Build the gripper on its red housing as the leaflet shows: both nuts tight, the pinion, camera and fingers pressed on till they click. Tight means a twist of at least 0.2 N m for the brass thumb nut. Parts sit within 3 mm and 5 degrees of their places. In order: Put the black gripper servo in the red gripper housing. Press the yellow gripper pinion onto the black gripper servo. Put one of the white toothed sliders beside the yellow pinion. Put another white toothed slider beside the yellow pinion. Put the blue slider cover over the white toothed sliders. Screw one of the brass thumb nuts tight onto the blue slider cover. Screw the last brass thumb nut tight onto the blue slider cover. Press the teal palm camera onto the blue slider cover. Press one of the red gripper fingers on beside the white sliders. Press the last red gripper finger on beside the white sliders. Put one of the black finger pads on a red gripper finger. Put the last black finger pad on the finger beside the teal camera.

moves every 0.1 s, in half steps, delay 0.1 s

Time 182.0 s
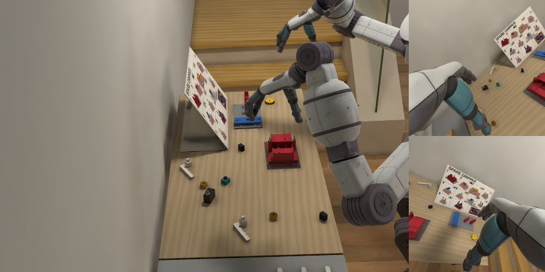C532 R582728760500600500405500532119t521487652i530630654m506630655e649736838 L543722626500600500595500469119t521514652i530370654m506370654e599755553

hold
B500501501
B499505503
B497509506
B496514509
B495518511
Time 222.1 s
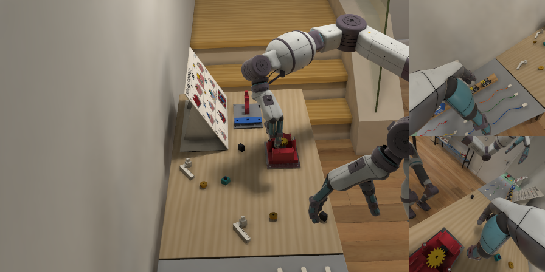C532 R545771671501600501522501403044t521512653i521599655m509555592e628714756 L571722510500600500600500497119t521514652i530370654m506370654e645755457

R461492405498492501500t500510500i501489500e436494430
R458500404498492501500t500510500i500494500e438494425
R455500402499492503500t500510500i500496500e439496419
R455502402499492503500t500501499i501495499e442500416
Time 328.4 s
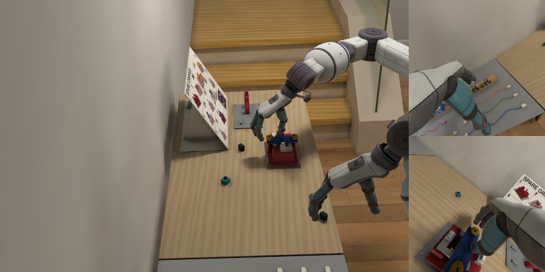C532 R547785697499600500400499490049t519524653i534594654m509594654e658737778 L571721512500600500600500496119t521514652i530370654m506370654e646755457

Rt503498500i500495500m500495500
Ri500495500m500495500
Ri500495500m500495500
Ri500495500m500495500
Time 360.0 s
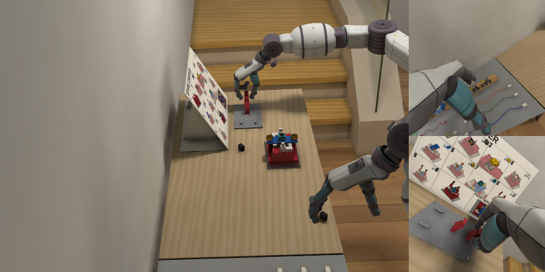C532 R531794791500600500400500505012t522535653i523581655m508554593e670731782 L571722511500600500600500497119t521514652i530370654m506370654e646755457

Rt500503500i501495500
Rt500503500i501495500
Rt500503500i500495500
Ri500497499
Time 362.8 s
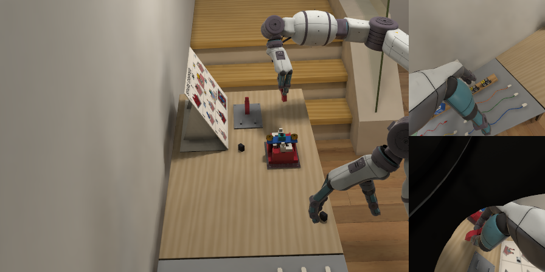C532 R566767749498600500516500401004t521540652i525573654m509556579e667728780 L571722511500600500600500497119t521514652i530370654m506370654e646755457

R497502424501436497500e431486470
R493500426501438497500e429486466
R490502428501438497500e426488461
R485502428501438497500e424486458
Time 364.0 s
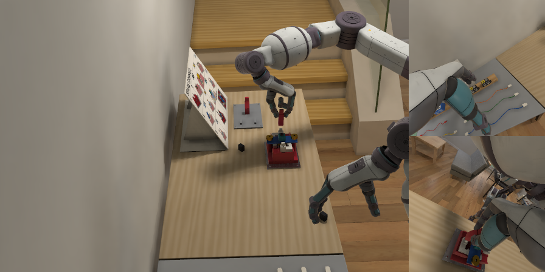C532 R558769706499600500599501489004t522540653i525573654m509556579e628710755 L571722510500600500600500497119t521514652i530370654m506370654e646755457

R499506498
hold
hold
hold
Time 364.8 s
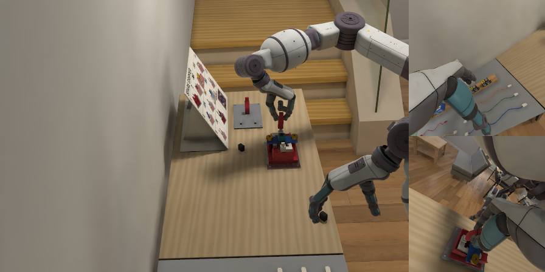C532 R558772705500600500599500487004t522540653i525573654m509556579e627711755 L571722511500600500600500497119t521514652i530370654m506370654e646755457

R502510499500502500500t506522493i502479492
R502510499
R500510500
R501510502
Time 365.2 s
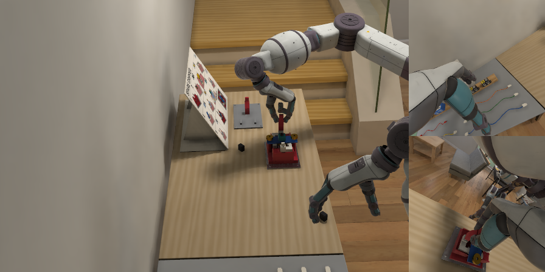C532 R558774705500600500599500485004t523540653i524573654m509556579e627712755 L571722511500600500600500497119t521514652i530370654m506370654e646755457

R501508502
hold
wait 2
R500502500500498500500
R500502500500494500500
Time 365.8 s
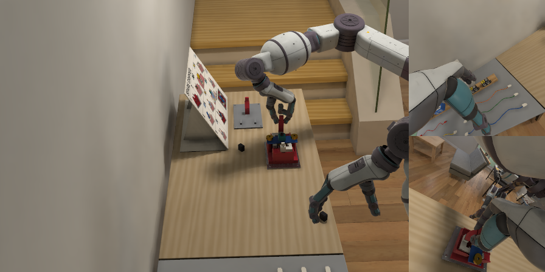C532 R558775705500600499599500486004t523540653i524573654m509556579e627713755 L571722511500600500600500497119t521514652i530370654m506370654e646755457

R500504500500494500500
R500508500e495496496
R500512500
R501512502t503522493
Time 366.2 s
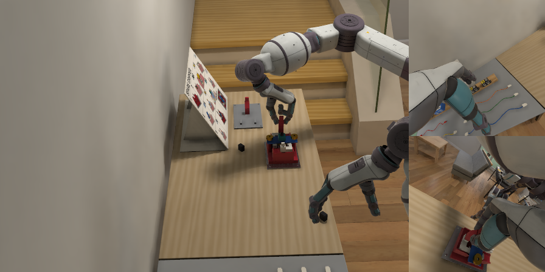C532 R558776705500600499599500489004t523540653i524574654m509556579e627712755 L571722511500600500600500497119t521514652i530370654m506370654e646755457

R501514502
hold
R498502501
hold
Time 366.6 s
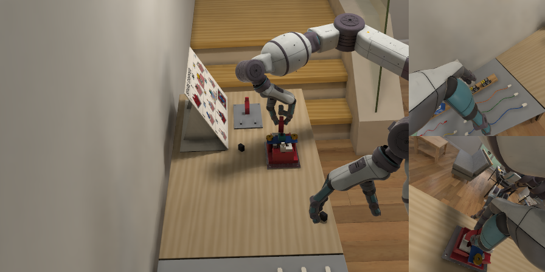C532 R558776705500600500599500489004t523540653i524573654m509556579e627712755 L571722510500600500600500497119t521514652i530370654m506370654e646755457

hold
R501502502
hold
hold
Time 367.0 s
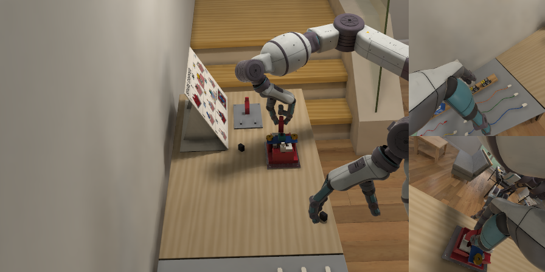C532 R558776705500600499599500489004t523540653i524574654m509556579e627713755 L571722510500600500600500497119t521514652i530370654m506370654e646755457

R500500500
R500498500
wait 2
R500500500t501511497i502489497
R500502500t500501500i500499500
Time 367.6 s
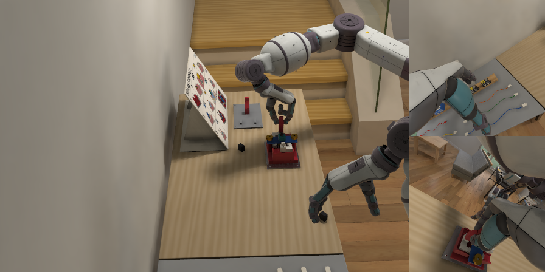C532 R558776705500600499599500489004t523540653i524574654m509556579e627713755 L571722511500600500600500497119t521514652i530370654m506370654e646755457

Rt500499500i500501500
hold
Rt500499500i500501500
hold
Rt501497500i500503500
hold
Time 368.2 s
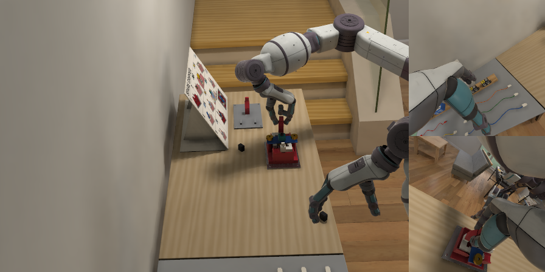C532 R558776705500600499599500489008t523537653i524576655m509556579e627713755 L571722511500600500600500497119t521514652i530370654m506370654e646755457

hold
Rt499500500i499502500m500499505
R500498500i499502500m500498508
R501492502t498500500m500497507
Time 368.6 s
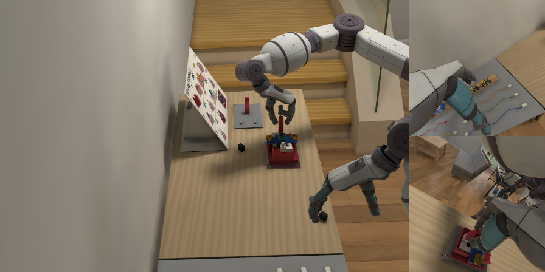C532 R558776705500600499599500489012t523535653i523579655m509555581e627713755 L571722511500600500600500497119t521514652i530370654m506370654e646755457

R501486502i500501500m500500507
R498474501m499501506
R497464504500504500500i500501500
R496462509502512499500t500499500m500500503e507482501
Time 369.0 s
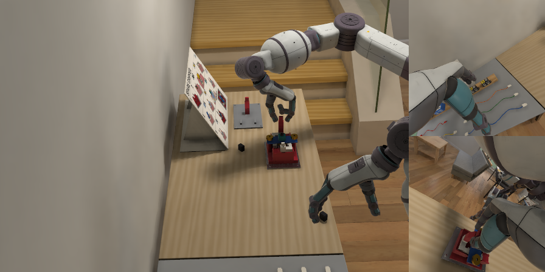C532 R558772706500600499599500488012t522535653i523581655m509554590e627712755 L571722511500600500600500497119t521514652i530370654m506370654e646755457

R495466519500524500500t500498500i500502500m500500502e509482504
R488476532500538500500
R484488545499550498500t500498500i500502500
R478498551500560500500t500498500i499502500e524510523
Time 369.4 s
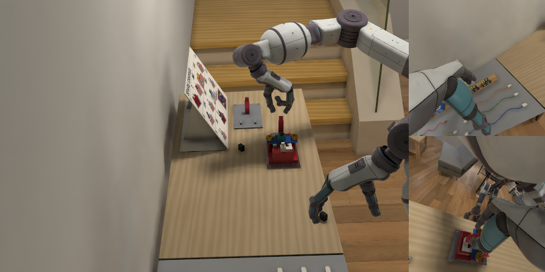C532 R556765711500600500594500466014t521533653i523583655m508554593e630709756 L571722510500600500600500497119t521514652i530370654m506370654e646755457

R477502554500564500500e530504525
R479500553500564500500t500498500i499502500
R479498553499564503500
R478500556499566503500i500501500e538512531
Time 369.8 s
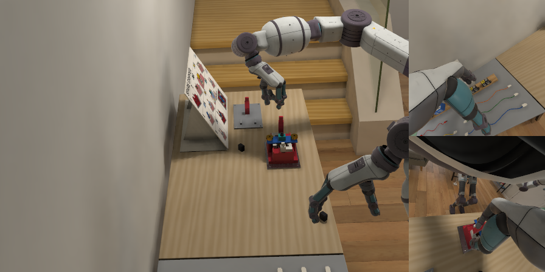C532 R551765723501600500568499426017t521531653i523585655m508554593e635711761 L571722511500600500600500497119t521514652i530370654m506370654e646755457

R478498556500566500500e541504528
R478498556501564502500e543506529
R477502554501564502500e543510529
R477502554499566503500e545522532
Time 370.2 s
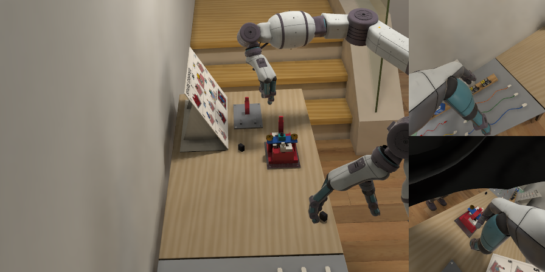C532 R547765735501600500524500403018t521531653i523585655m508554593e643713767 L571722511500600500600500497119t521514652i530370654m506370654e646755457

R477506554499566503500e548530533
R481510556499564503500e551522531
R482514554501564502500e554510527
R481516552502566503500
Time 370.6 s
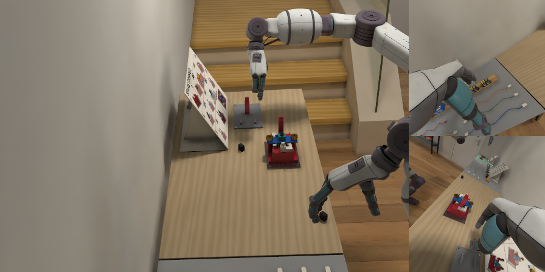C532 R542767747502600499475500403018t521531653i523585655m508554593e653717773 L571722511500600500600500497119t521514652i530370654m506370654e646755457

R480518550502566503500
R481520552502564503500
R481524552502564503500
R481524552501564502500
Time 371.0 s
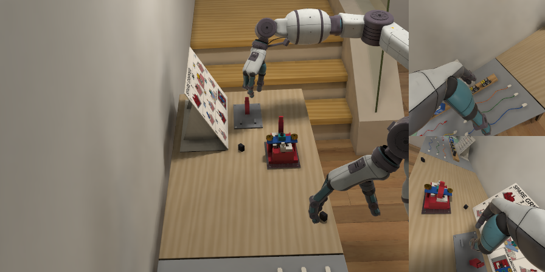C532 R538770759501600500432501427018t521531653i523585655m508554593e662720778 L571722511500600500600500497119t521514652i530370654m506370654e646755457

R482524546501564502500
R481524547502566503500
R481524547502564503500e524516510
R483522544502558503500e516518507
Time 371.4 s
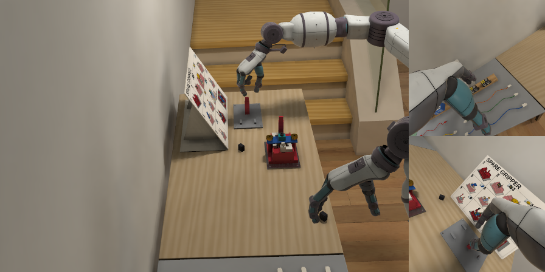C532 R533776770501600499405501469018t521531653i523585655m508554593e669722781 L571722511500600500600500497119t521514652i530370654m506370654e646755457

R485520536504548503500e511506503
R489512525504534503500e503498501
R493508513503522501500
R497506506503510501500
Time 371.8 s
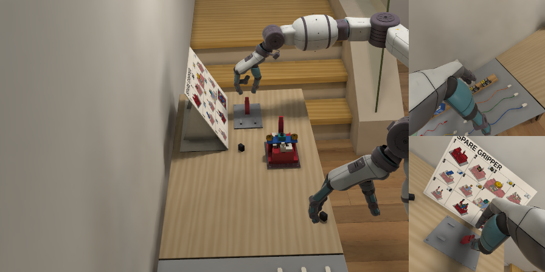C532 R531779777500600499400500501018t521531653i523585655m508554593e670724781 L571722511500600500600500497119t521514652i530370654m506370654e646755457

hold
R500500500
hold
hold
R499512498
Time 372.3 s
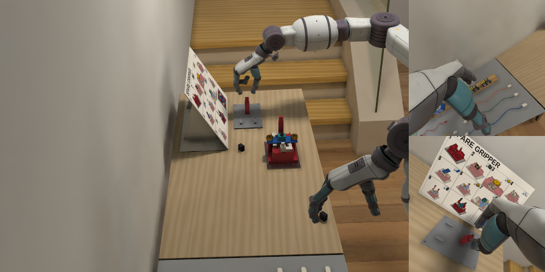C532 R530780777500600500400500503018t521531653i523585655m508554593e670724781 L571722511500600500600500497119t521514652i530370654m506370654e646755457

R499526498
R500540500
R500546500500502500500
R500544500
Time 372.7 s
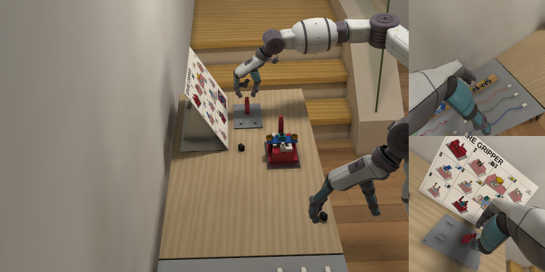C532 R530785777500600500400500503018t521531653i523585655m508554593e670725781 L571722511500600500600500497119t521514652i530370654m506370654e646755457

R501534502t500501500i500498500
R500522500t500505500i500495500
R500514500
Ri501494500
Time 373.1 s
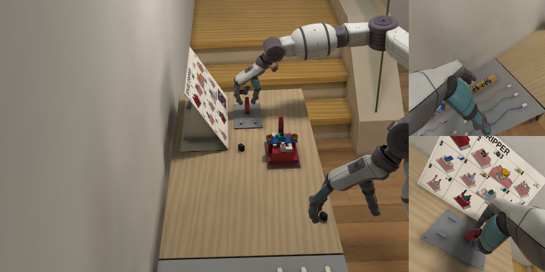C532 R530793777500600500400500504016t521532653i523583655m508554593e670727781 L571722511500600500600500497119t521514652i530370654m506370654e646755457

Rt500503500i501494500
Rt500503500i501495500
Rt500503500i500495500
Rt500504500i500495500
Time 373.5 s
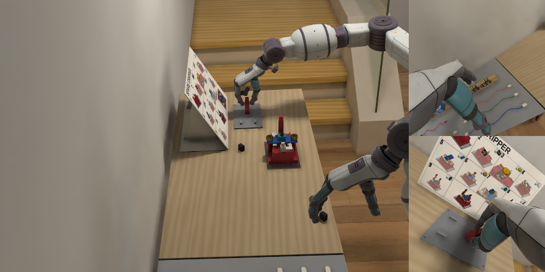C532 R530793777500600500400500504008t521537653i524576655m508554593e670727781 L571722511500600500600500497119t521514652i530370654m506370654e646755457

Rt500502500i500496499
Rt501511497i502488496m500500497
Rt502520493i504480492m500499496
Rt502523492i504479491
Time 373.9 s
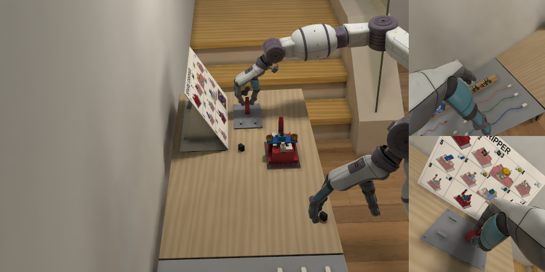C532 R530793777500600500400500504005t521538653i524574655m508554592e670727781 L571722511500600500600500497119t521514652i530370654m506370654e646755457

R500494500t503523492i504478491m500500496
R499488498m500500496
R499476494t503522493m500500496
R497466486m500500496
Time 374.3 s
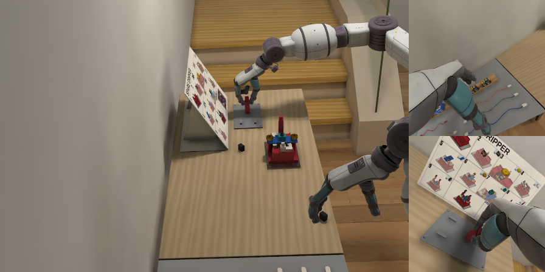C532 R530792777500600500400500504003t521540652i526573655m508554587e670727781 L571722511500600500600500497119t521514652i530370654m506370654e646755457

R489456467e487478493
R482454446t504522493m500500496
R476458424
R476466411m500501497
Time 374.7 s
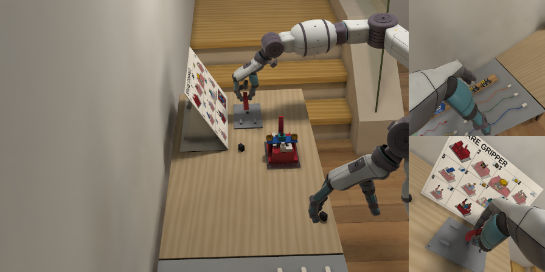C532 R528783770500600500400500504003t520540653i526573655m508554583e668724780 L571722511500600500600500497119t521514652i530370654m506370654e646755457

R477466401e461476483
R479464397e462468480
R486460396t505522493m500501499
R496462397499500498500e469494485
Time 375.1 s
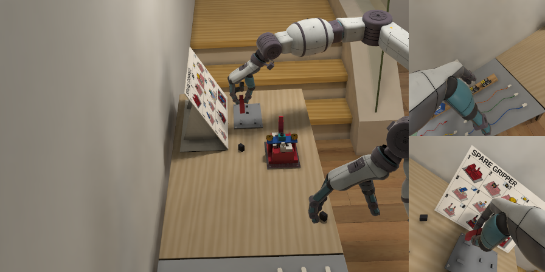C532 R523776749500600500400500504004t521540653i526573655m508555580e660718777 L571722511500600500600500497119t521514652i530370654m506370654e646755457

R504466400e472494486
R514478401
R527486400
R540492402
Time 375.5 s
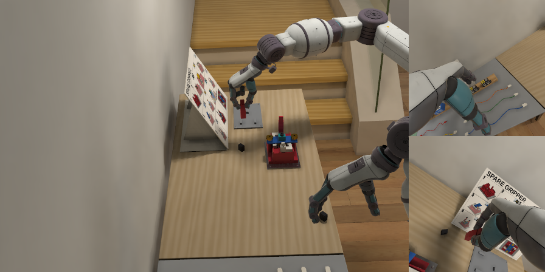C532 R523769727500600500400500504004t521540653i526573655m508555579e654716774 L571722511500600500600500497119t521514652i530370654m506370654e646755457

R551494407e498488497
R561496411
R571498417501500497500e501508502
R576502423
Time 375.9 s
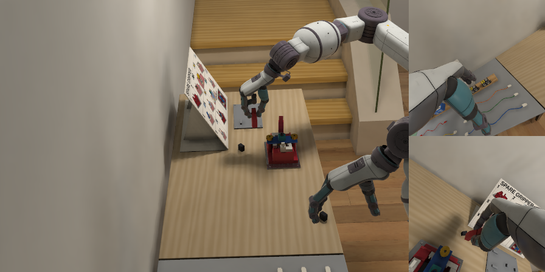C532 R534767706500600500400500504004t521540653i526573655m508555579e654714773 L571722511500600500600500497119t521514652i530370654m506370654e646755457

R576502430499500498500
R572502437t506522493i502478492
R559506449
R541512463
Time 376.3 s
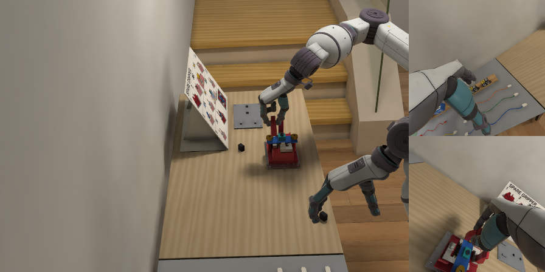C532 R550767690500600501400500504004t521540653i525573655m508555579e655716774 L571722511500600500600500497119t521514652i530370654m506370654e646755457

R522514478e500494500
R509512491
R503506498
hold
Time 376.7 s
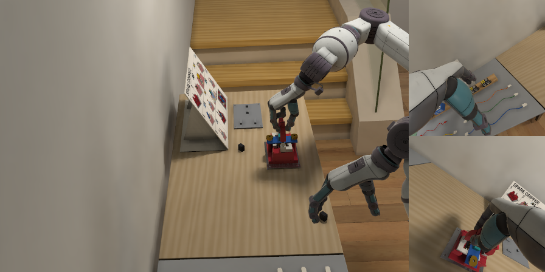C532 R556770685501600500400501504004t523540653i524573655m508555579e655715774 L571722511500600500600500497119t521514652i530370654m506370654e646755457

hold
hold
R498502501500498500500
R499506503501494502500
R499510503501494502500
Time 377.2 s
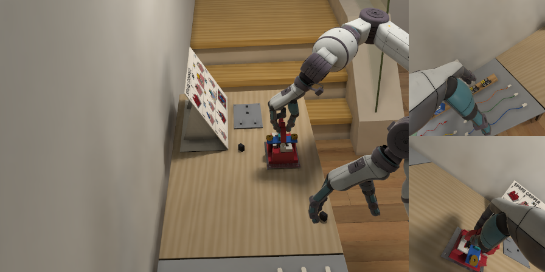C532 R557770685501600500400501504004t523540653i524573655m508555579e655716774 L571722511500600500600500497119t521514652i530370654m506370654e646755457

R501510502t503522493
R500510500
R500512500
R500512500
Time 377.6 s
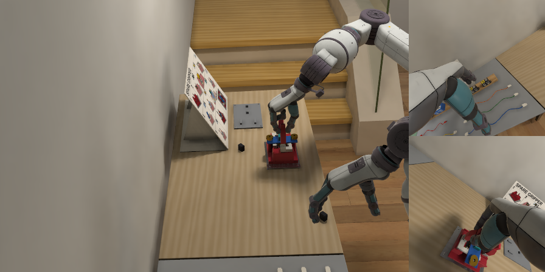C532 R557772685500600501400500501004t523540653i524573655m508555579e656717775 L571722511500600500600500497119t521514652i530370654m506370654e646755457

R498510501
R498508501
hold
hold
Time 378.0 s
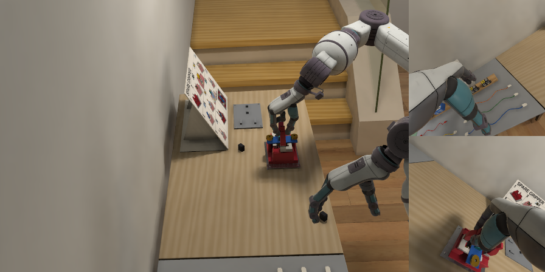C532 R556775685500600501400500501004t523540653i524573655m508555579e656718775 L571722511500600500600500497119t521514652i530370654m506370654e646755457

Rt502522493
hold
R500502500
R500508500
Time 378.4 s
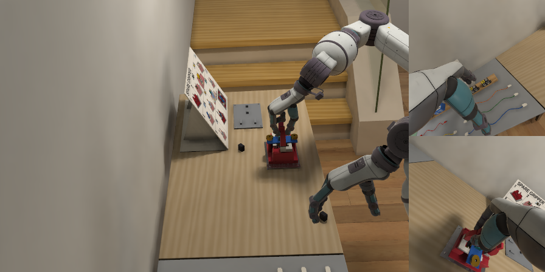C532 R556775685500600501400500501004t522540653i524573655m508555579e656718775 L571722511500600500600500497119t521514652i530370654m506370654e646755457

R500510500
R500512500
R500514500
hold
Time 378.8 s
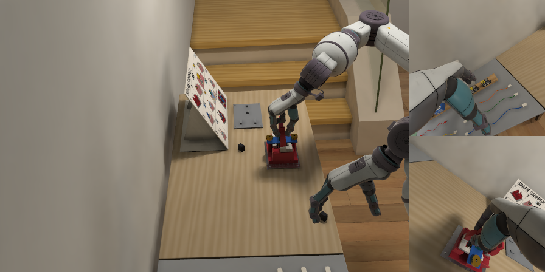C532 R556776685500600501400500501004t522540653i524573655m508555579e656718775 L571721510500600500600500497119t521514652i530370654m506370654e646755457

R498502501
hold
hold
hold
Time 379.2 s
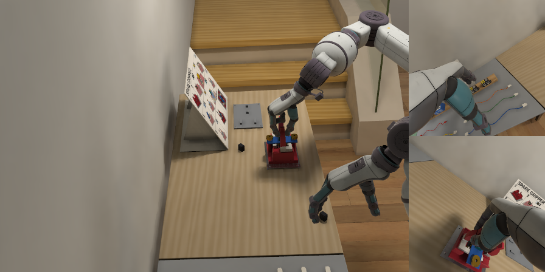C532 R556776685500600501400500501004t522540653i524573655m508555579e656718775 L571722511500600500600500497119t521514652i530370654m506370654e646755457

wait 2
R500500500
R502498499
hold
R500498500
hold
